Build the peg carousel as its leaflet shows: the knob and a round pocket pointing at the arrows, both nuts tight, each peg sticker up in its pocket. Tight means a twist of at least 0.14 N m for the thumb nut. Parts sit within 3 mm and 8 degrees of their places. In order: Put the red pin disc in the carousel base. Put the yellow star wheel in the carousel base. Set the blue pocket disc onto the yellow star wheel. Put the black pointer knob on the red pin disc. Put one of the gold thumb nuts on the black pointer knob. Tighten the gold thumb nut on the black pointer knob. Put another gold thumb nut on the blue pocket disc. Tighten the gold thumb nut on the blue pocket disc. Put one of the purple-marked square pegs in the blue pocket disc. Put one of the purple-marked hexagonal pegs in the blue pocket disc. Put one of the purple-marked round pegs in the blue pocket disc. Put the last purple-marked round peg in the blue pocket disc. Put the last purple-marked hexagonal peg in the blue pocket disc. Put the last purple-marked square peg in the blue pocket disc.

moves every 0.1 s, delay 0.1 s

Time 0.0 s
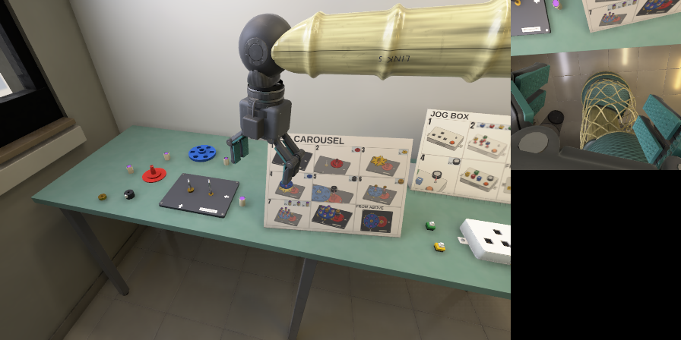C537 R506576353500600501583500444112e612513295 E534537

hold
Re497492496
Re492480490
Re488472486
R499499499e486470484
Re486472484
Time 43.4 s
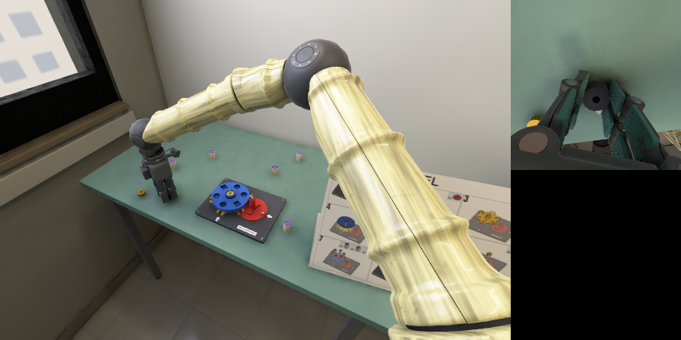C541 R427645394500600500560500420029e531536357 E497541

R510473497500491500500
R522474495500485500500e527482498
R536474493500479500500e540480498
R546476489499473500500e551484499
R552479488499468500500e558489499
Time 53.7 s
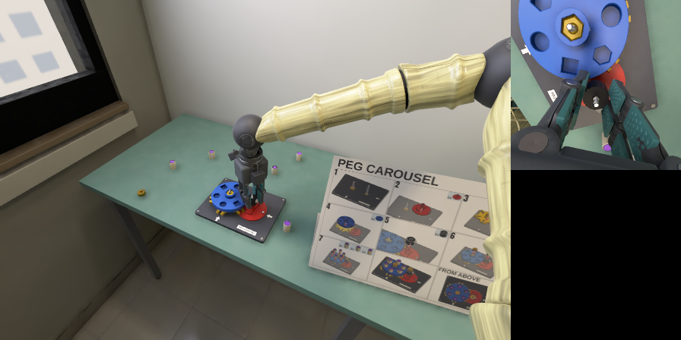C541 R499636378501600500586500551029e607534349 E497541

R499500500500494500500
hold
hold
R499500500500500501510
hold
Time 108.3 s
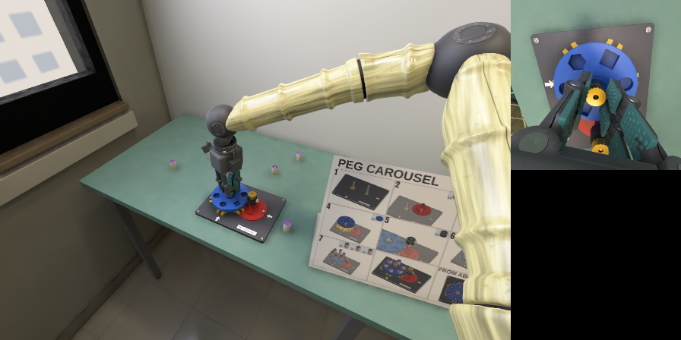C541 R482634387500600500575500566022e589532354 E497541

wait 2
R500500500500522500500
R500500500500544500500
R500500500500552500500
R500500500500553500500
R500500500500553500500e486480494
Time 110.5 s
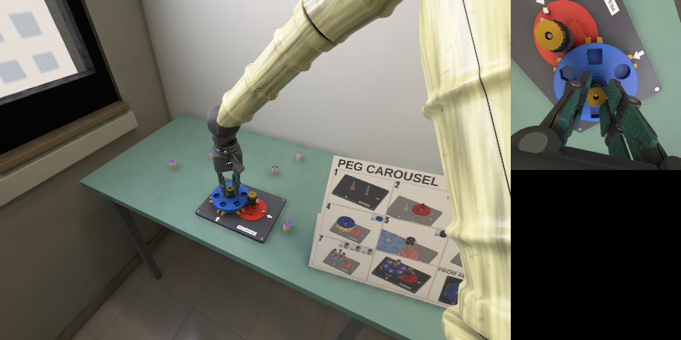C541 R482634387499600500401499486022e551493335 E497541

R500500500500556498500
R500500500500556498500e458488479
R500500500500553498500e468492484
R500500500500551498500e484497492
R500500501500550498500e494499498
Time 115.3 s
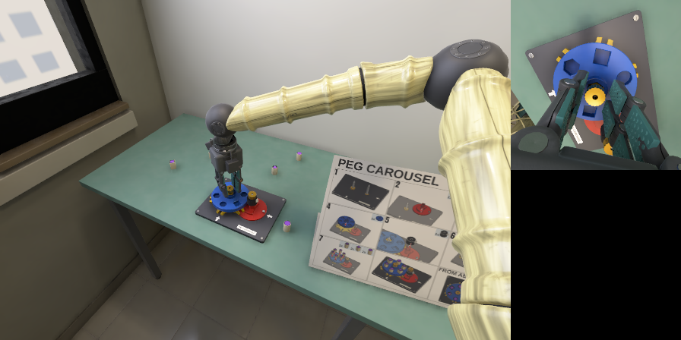C541 R482633387500600500584500554031e592538356 E497541

R500500500500495500500
R500500500500500500492
hold
hold
R500500500500500500504
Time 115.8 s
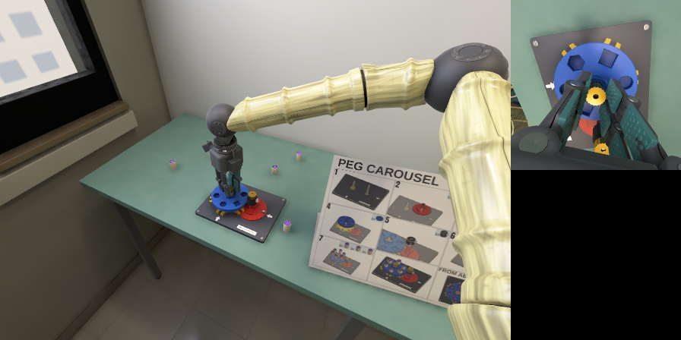C541 R482633387500600500578500562022e593540356 E497541

R500500500500504500500
R500500500500522500500
R500500500500542499500
R500500500500551499500
R500500500500553499500
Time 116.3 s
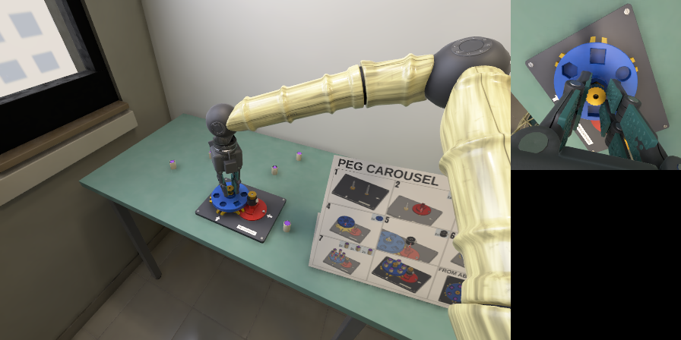C541 R482633387500600500597500525022e592537356 E497541

R500500500501553499500
R500500500500553499500e489480495
R500500500500553499500
R500500500500553499500
R500500500500553499500
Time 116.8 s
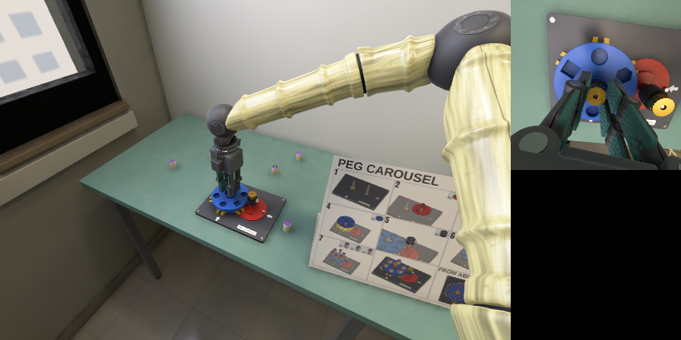C541 R482633387500600500566500425022e586526353 E497541

R500500500500553499500
R500500500500553499500
R500500500500554499500
R500500500500555499500e481476491
R500500500500556499500
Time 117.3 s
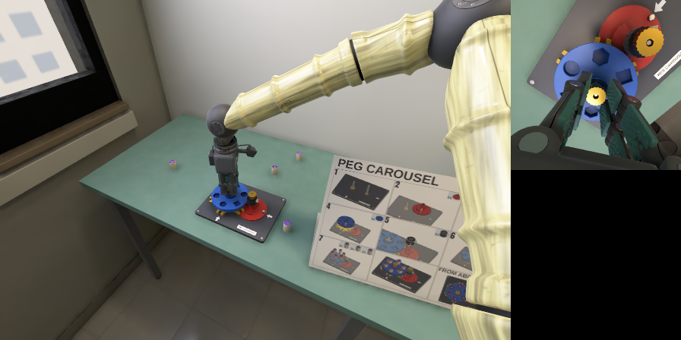C541 R482633387499600500482500402022e581518350 E497541

R500500500500556499500
R500500500500555499500e476476489
R500500500500555499500
R500500500500555499500
R500500500500555499500e469476485
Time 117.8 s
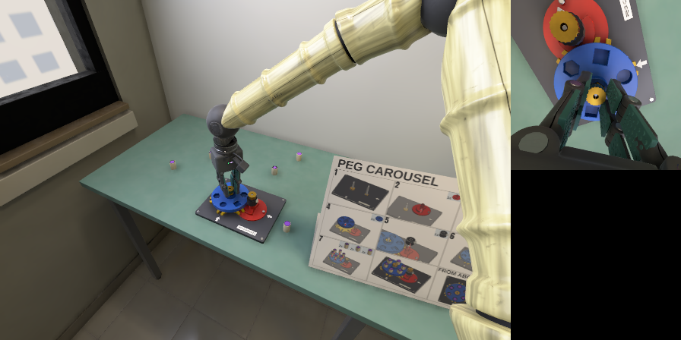C541 R482634387499600500406499467022e570506344 E497541

R500500500500556499500
R500500500500556499500e464477482
R500500500500556499500
R500500500500555498500
R500500500499555498500e459483480
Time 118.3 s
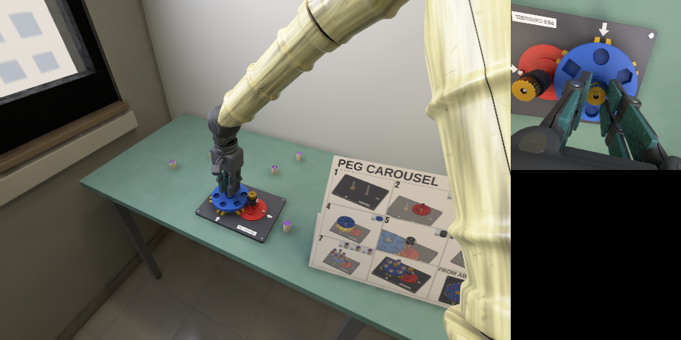C541 R482634387499600500424499565022e553493336 E497541

R500500500499555499500
R500500500500555498500
R500500501500543498500
R500500501500520499500
hold
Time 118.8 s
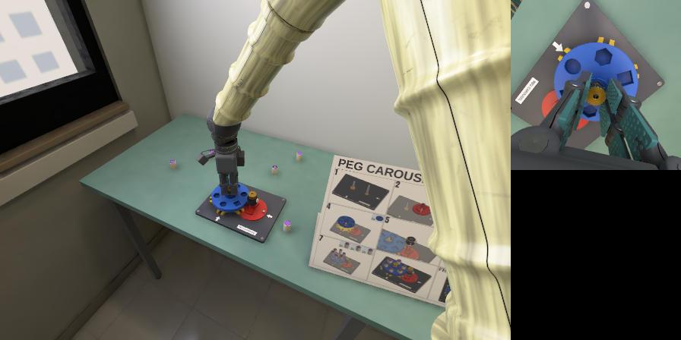C541 R482634387499600500505500600022e533486326 E497541

hold
R500500500500500500500
hold
hold
hold
R500500500500499500510
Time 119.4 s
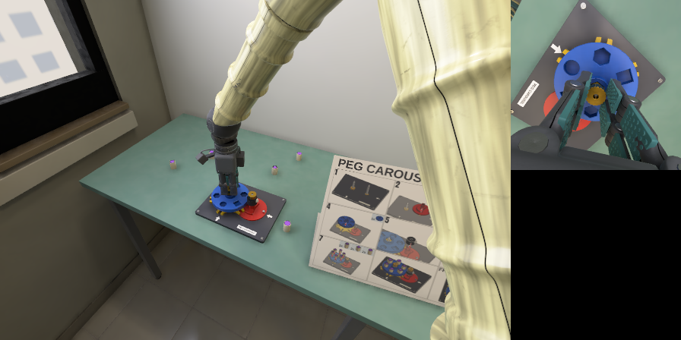C541 R482634387499600500506500600022e533486326 E497541

R500500500500500500508
R500500500500500500500
hold
R500500500500498500500
R500500500500479500500
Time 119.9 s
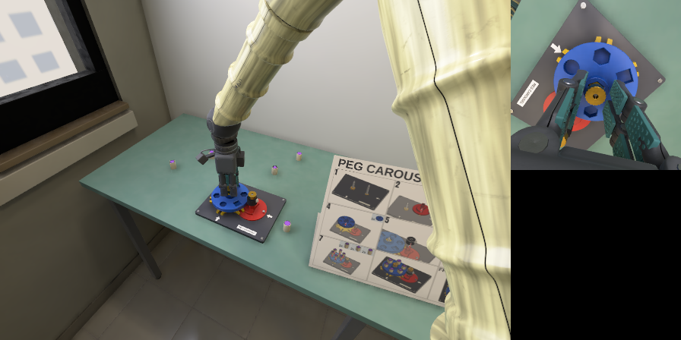C541 R482634387499600500505500600033e533486326 E497541

R500500500500456500500
R500500500500443500500e538513519
R500500500500440500500
R499500500500441500500e539518520
R500500500500441501500
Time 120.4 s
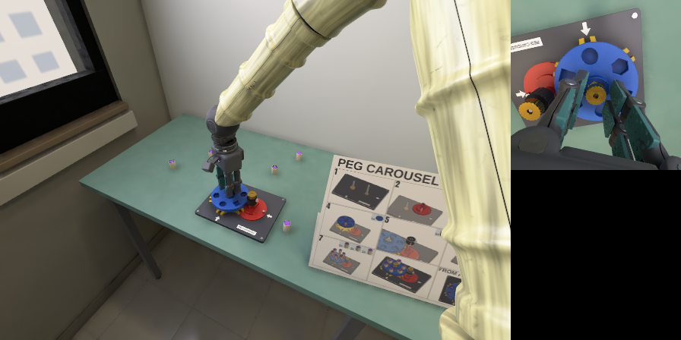C541 R482633387500600500426500567031e552493335 E497541

R500500500499441501500e537523519
R500500500499441500500
R499500499500442500500
R499500499500443501500e529524515
R500500500500443501500
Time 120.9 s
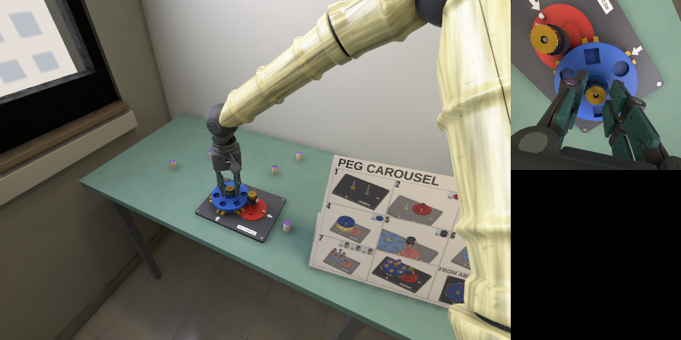C541 R482633387501600500403500474031e567504343 E497541

R500501500500443500500
R500501500499445500500
R500500500499446500500e518522509
R500500500500446501500
R500500499500446501500
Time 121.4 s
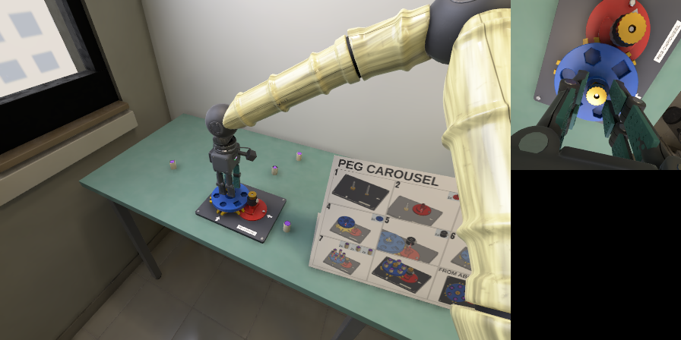C541 R482633387501600500485500401031e581519350 E497541

R500500499500446500500
R500500500500446500500
R499500500500446500500e508518506
R499501500499447500500
R500500500500448500500
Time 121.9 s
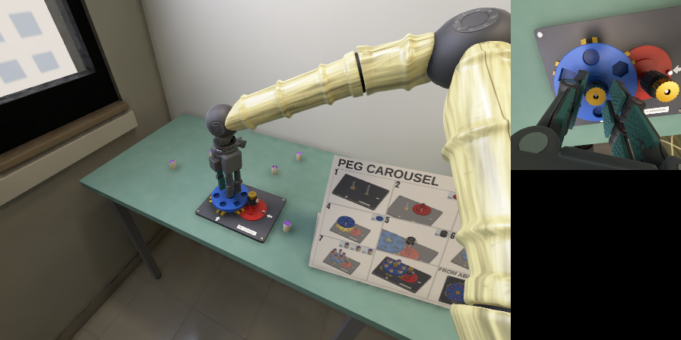C541 R482633387500600501576500435031e588530354 E497541

R500500499500449500500
R500500500500449500500
R499501500499448500500
R499500500500448501500
R500500499500453500488
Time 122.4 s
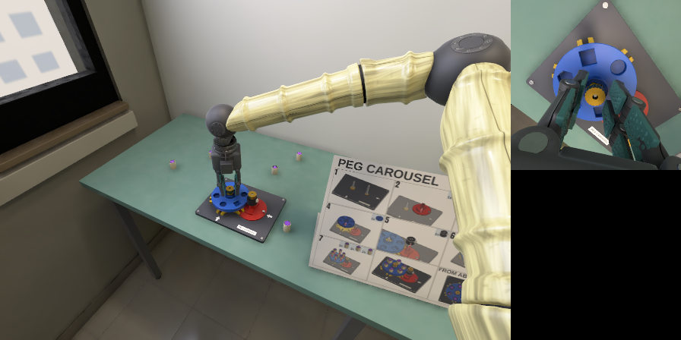C541 R482633387500600500599500517031e591537355 E497541

R500499500500472500500
hold
R500500500500499500492
hold
hold
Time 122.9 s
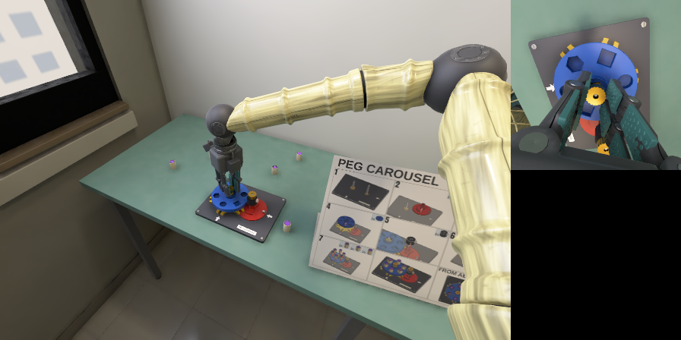C541 R482633387500600500581500558023e593540356 E497541

R500500500500523500504
R500500500500545500500
R500500500500552500500
R500500500500552500500
R500500500500553499500
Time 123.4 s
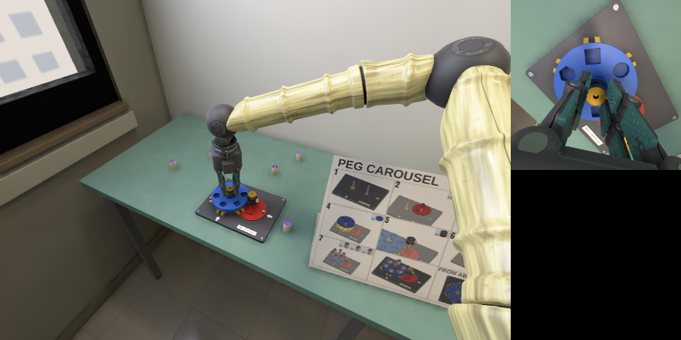C541 R482633387500600500600500500023e591535355 E497541

R500500500500553499500e490480495
R500500500500553499500
R500500500500553499500
R500500500500553499500
R500500500500552499500
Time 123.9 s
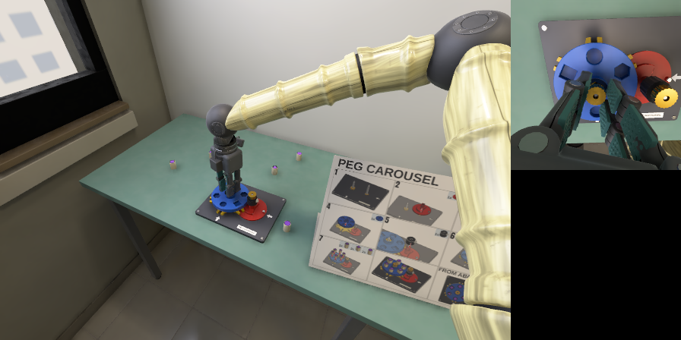C541 R482633387500600500562500422023e587527353 E497541

R500500500500553499500
R500500500500554499500
R500500500500555499500e481476491
R500500500500556499500
R500500500500556499500
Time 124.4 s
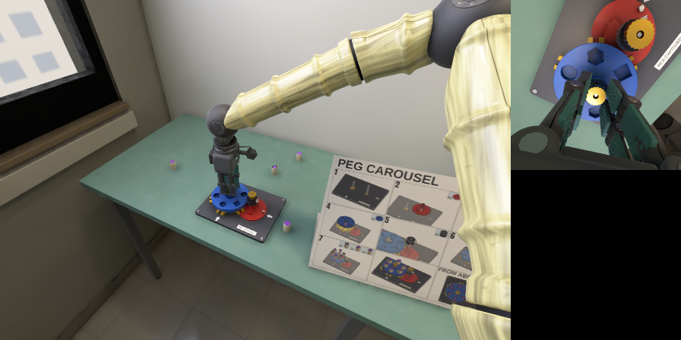C541 R482633387499600500467500406023e580516349 E497541

R500500500500555499500
R500500500500555499500e474475488
R500500500500555499500
R500500500500556499500
R500500500500556499500e467477484
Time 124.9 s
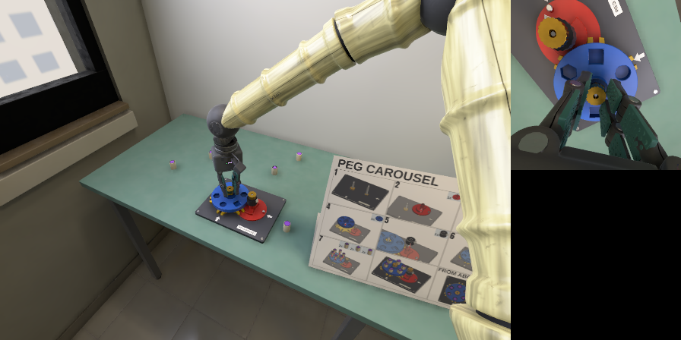C541 R482634387499600500402499481023e568504343 E497541

R500500500500555498500
R500500500500555498500
R500500500500555499500e461480481
R500500500500555499500
R500500500500555498500
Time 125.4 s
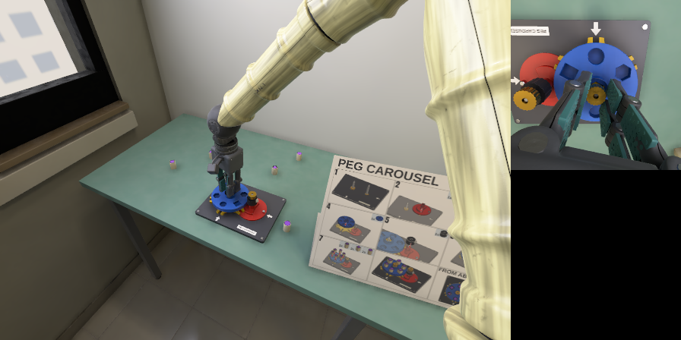C541 R482634387498600500435499576023e550492334 E497541

R500500500500556498500
R500500501500543499500e465491483
R500500501500520499500
R500500501500505499500
hold
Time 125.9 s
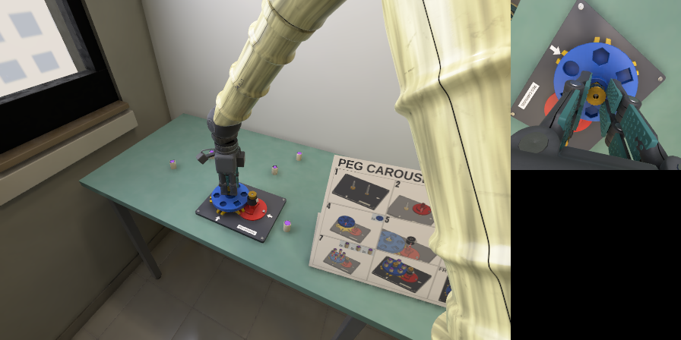C541 R482633387499600500510500599023e534486326 E497541

hold
R500500500500500500500
hold
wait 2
R500500500500500500510
R500500500500500500508
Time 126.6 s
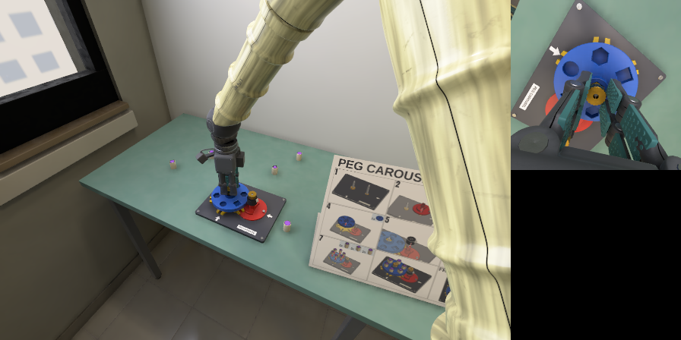C541 R482634387499600500511500599023e533486326 E497541

hold
hold
R500500500500490500500
R500500500500467500500
R500500500500448500500
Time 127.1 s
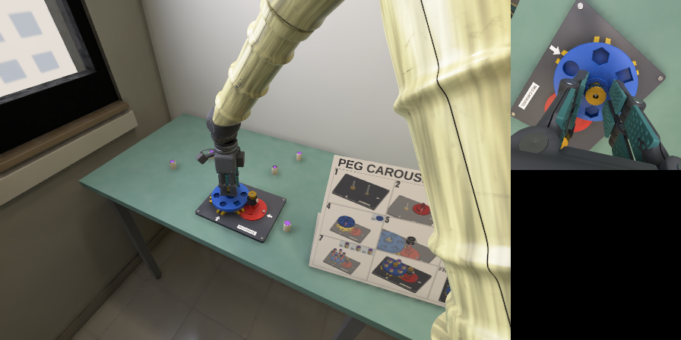C541 R482634387499600500505500600031e535486326 E497541

R501500500500441500500e539515521
R500500500500440500500
R499500500500441500500
R500501500499441501500e537523519
R500501500499440501500
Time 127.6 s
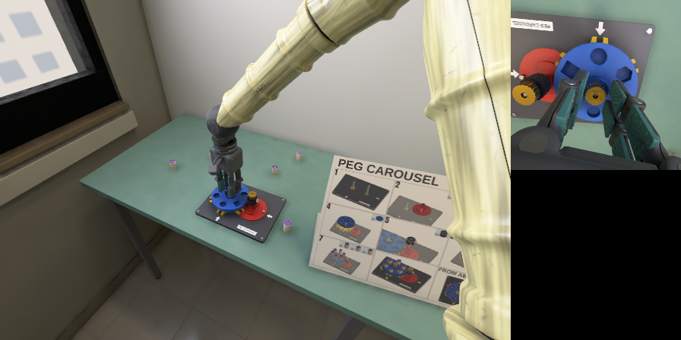C541 R482634387500600500410500544031e559497339 E497541

R500500500500441500500
R499500500500443500500
R499500500500443501500e527525514
R500500500500444501500
R500500499500444500500
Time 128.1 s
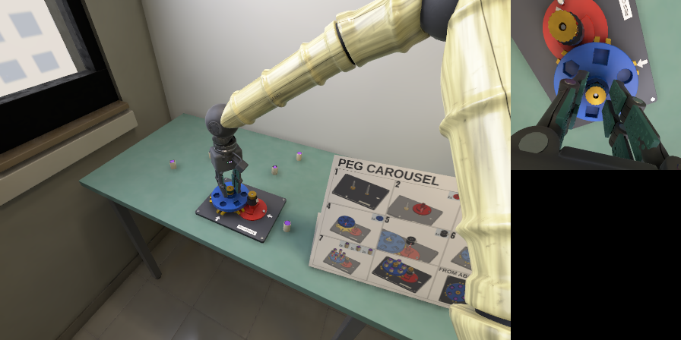C541 R482633387500600500420500440031e575511347 E497541

R500500499499445500500
R499501500499445500500e516522509
R500501500500446501500
R499500499500447501500
R500500500500446500500
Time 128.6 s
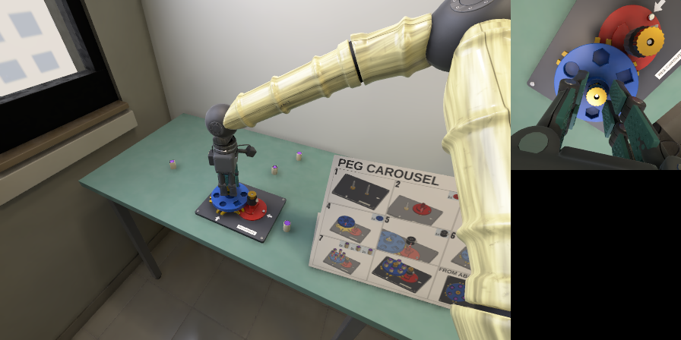C541 R482634387500600500501500400031e582521351 E497541

R500500500500446500500
R499500500500447500500
R500500500500447500500
R499501500499448500500
R500500500499449500500
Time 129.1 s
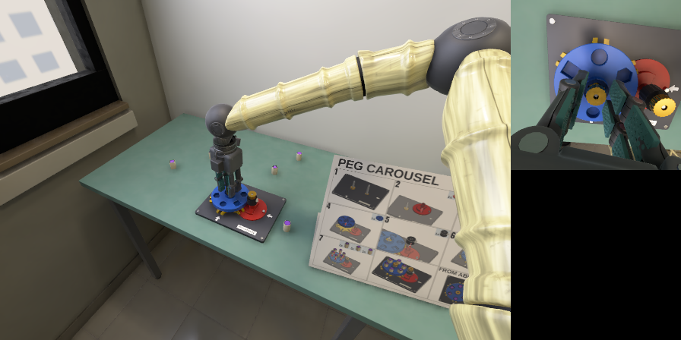C541 R482633387500600501585500447031e589531354 E497541

R500500499500449500500
R500500499500448501500
R499501499500448500488
R499500501500462500500
R500500500500483500500
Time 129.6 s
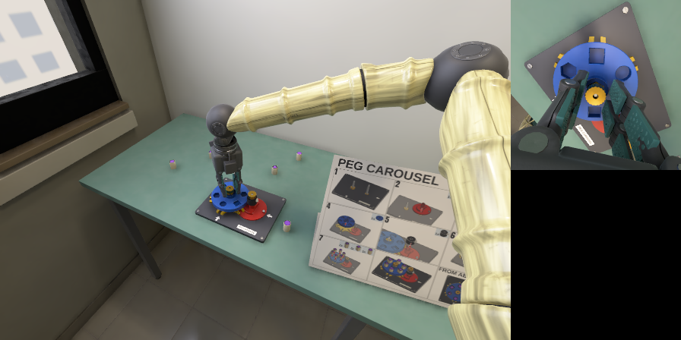C541 R482633387500600501588500547023e593540356 E497541

R500500500500496500492
hold
hold
R500500500500501500504
hold
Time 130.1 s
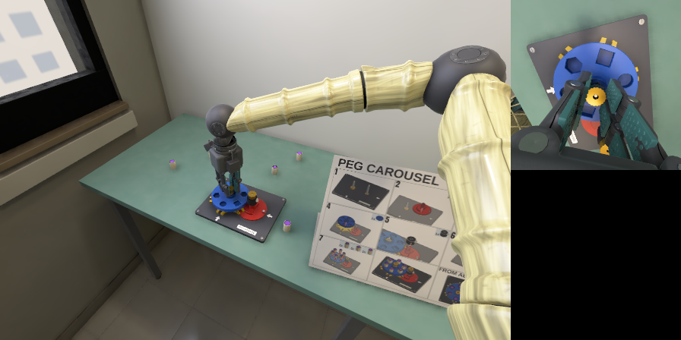C541 R482634387500600500584500554022e593541356 E497541

hold
hold
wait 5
R500501500500522500500
R500501500500544500500
R500501500500552500500
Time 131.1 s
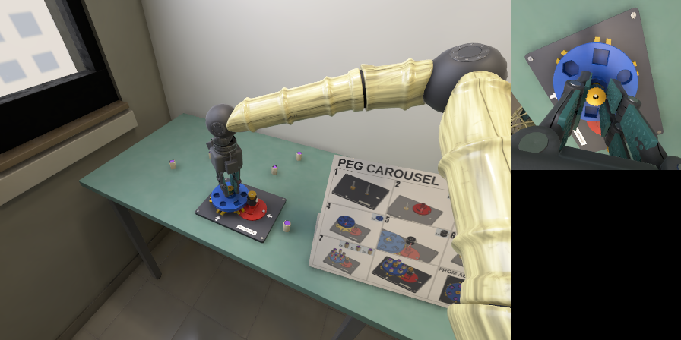C541 R482634387500600500594500534022e592540356 E497541

R500501500500553500500e492482496
R500501500500553499500
R500501500500552499500
R500501500500553499500
R500501500500553499500
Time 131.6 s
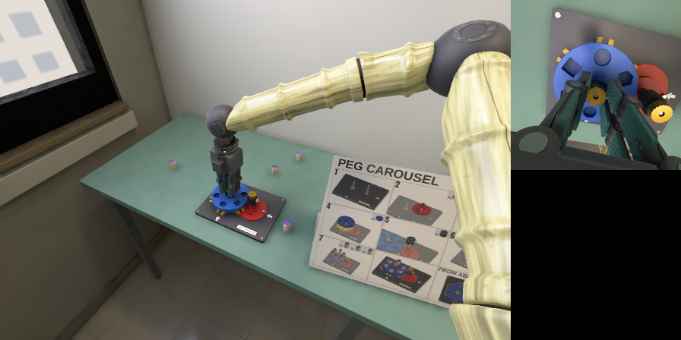C541 R482634387500600500580500440022e589531354 E497541

R500501500500553499500
R500501500500552499500
R500501500500553499500
R500501500500555499500
R500501500500556499500e481476491
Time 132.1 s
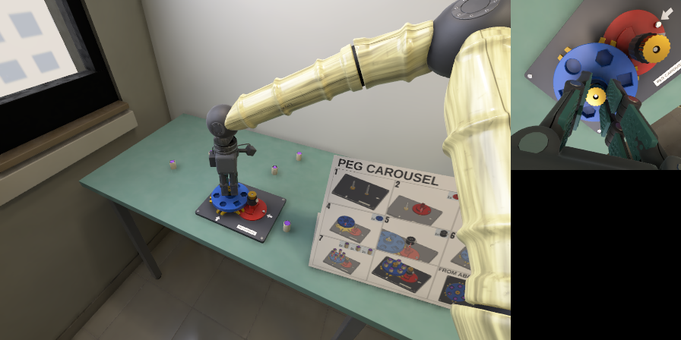C541 R482634387500600500482500402022e582520351 E497541

R500501500500555499500
R500501500500555499500
R500500501500555499500
R500500501500555498500
R500500501500556498500e471474486
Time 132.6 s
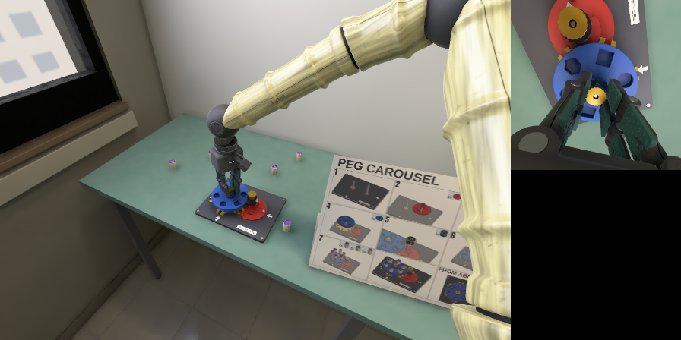C541 R482634387499600499410499457022e574510346 E497541

R500500501500555499500
R500500500501555499500
R500500500501555498500e464475482
R500500501500555498500
R500500501500556498500e460478481
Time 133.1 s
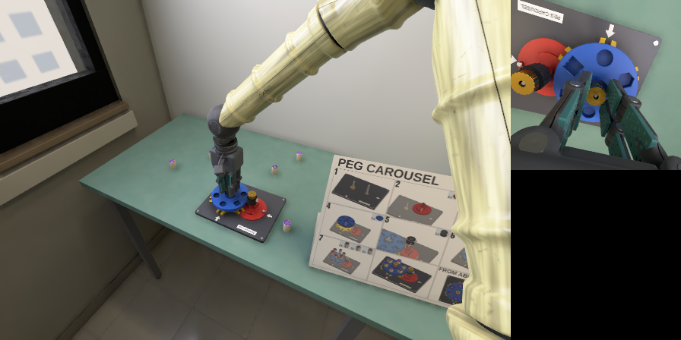C541 R482634387499600499417499556022e559497339 E497541

R500500500500555498500
R500500500500555498500
R500500500500555498500e457485478
R500500501500543499500
R500500501500521499500
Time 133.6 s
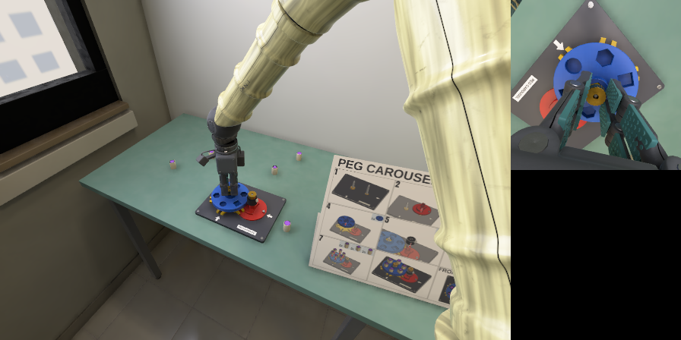C541 R482634387499600500505500600022e539488329 E497541

hold
hold
R500500500500500500500
hold
hold
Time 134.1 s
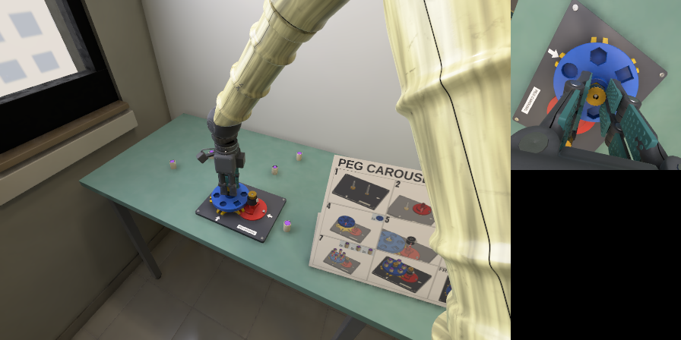C541 R482634387499600500516500599022e535487327 E497541

hold
R500500500500500500500
hold
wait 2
R500500500500499500510
R500500500500499500508
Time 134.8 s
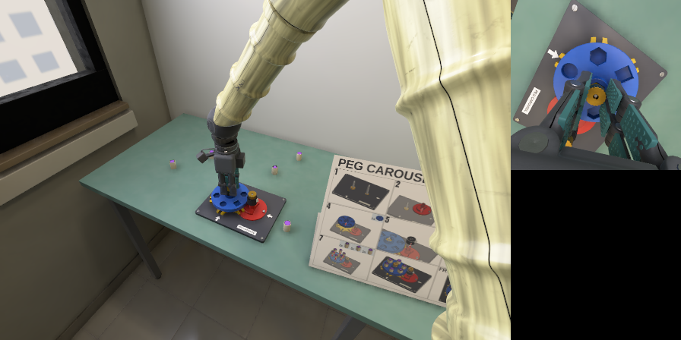C541 R482634387499600500517500599023e535487327 E497541

hold
R499500499500484499500
R500500500500461499500
R501500501500448500500
R501500501500444501500e538515519
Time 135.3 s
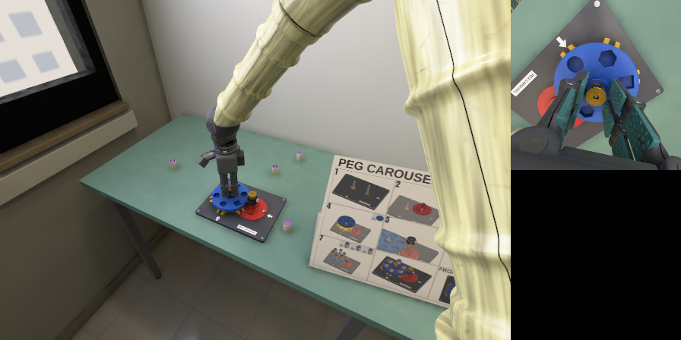C541 R482634387500600500479500598031e540488330 E497541

R500500500500444501500
R499500499500444500500
R499500500500445500500
R500500500500444501500e532523517
R500500500499445501500
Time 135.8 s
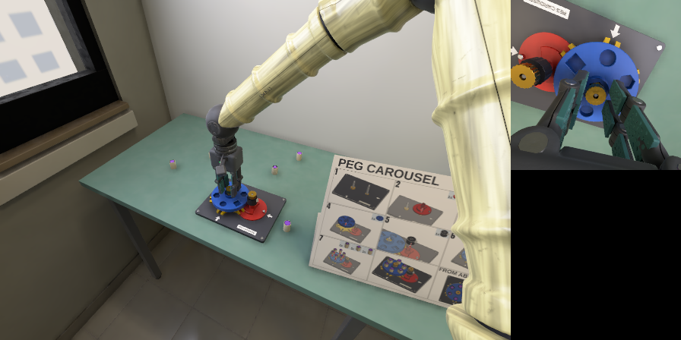C541 R482634387500600500402500519031e563501341 E497541

R500500499500445500500
R500501500500444500500e524524513
R500500500500444501500
R499500499499445501500
R499500499500445500500
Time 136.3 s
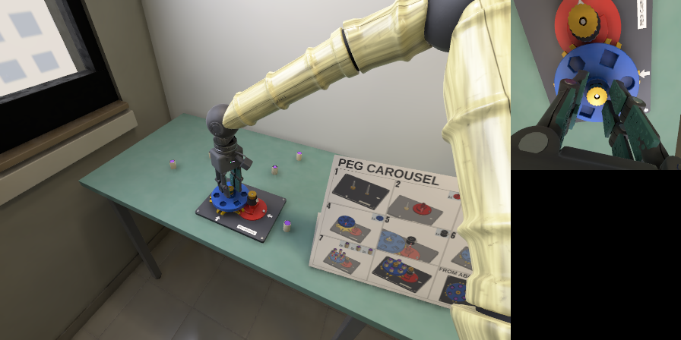C541 R482634387500600500427500431031e575511347 E497541

R499501500500445500500e515520508
R500500500500445500500
R500500500500447500500
R500500500499447500500
R499501500499447500500
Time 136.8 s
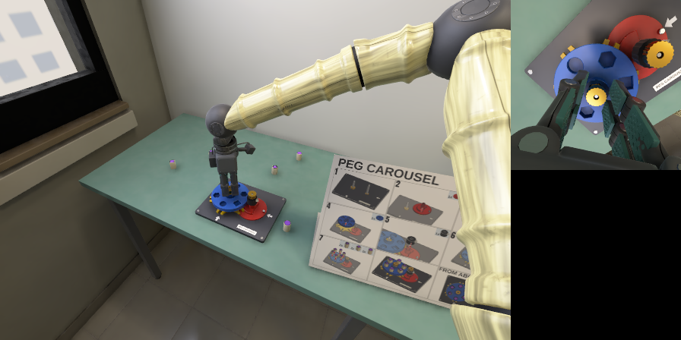C541 R482634387501600500521500402030e584523352 E497541

R499500500500447501500
R500500499500446501500
R500500499500447500500
R500500500500453500488
R499500500500473500500
